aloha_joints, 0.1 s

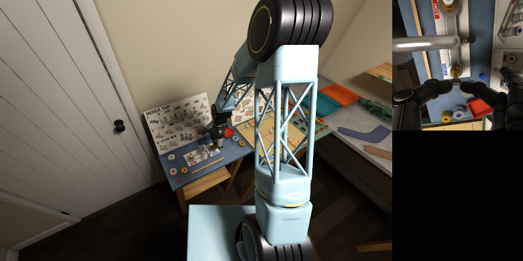R joints -5 34 5 124 -5 18 -6, 594 101 101, 6 4 -100, 94 35 7, 14, tips 0 -22 159, 30 95 176, 0 15 161, -30 102 174. Torso joints 580. Base. Camera 17 204 906, 64 1 -77, 1 -100 0
[-0.094, 0.595, 0.093, 2.172, -0.087, 0.311, -0.103, 0.09, 0.000, -0.022, 0.159, 0.030, 0.095, 0.176, 0.000, 0.015, 0.161, -0.030, 0.102, 0.174, 0.580, 0.000, 0.000, 0.000]

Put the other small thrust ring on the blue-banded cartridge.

[-0.093, 0.608, 0.093, 2.168, -0.088, 0.302, -0.104, 0.00, 0.000, -0.010, 0.152, 0.030, 0.095, 0.176, 0.000, -0.003, 0.150, -0.030, 0.107, 0.170, 0.580, 0.000, 0.000, 0.000]
